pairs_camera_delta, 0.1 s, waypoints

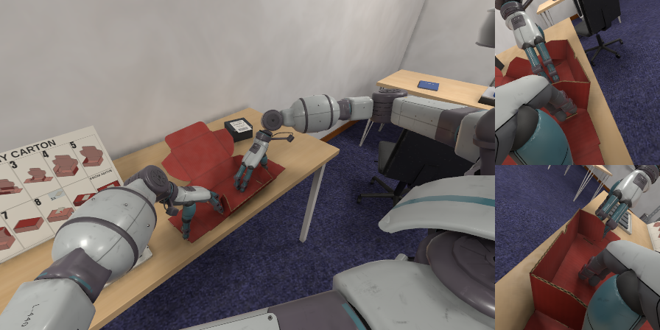R 23 60 954, -3 79 61, -68 43 -59, 119, tips 21 -15 150, 30 130 153, 6 131 155. L -150 187 771, 8 83 56, -65 47 -59, 119, tips 21 14 152, 31 -131 153, 6 -130 155. Base. Camera 1480, -1 -78 -62

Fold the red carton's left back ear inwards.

R: position x=+1 y=+20 z=+16 rotation rx=-0.4 ry=+0.8 rz=-0.7 grip=-9 thumb thumb_x=+2 thumb_y=+8 thumb_z=+2 index index_x=+0 index_y=+1 index_z=+0 middle middle_x=-2 middle_y=+1 middle_z=+2 | L: position x=-37 y=+13 z=-19 rotation rx=-0.1 ry=-0.1 rz=+0.2 thumb thumb_x=+0 thumb_y=+0 thumb_z=+0 index index_x=-1 index_y=+1 index_z=+0 middle middle_x=+0 middle_y=+0 middle_z=-1 | base forward=+0 left=+0 turn_left=+0.0
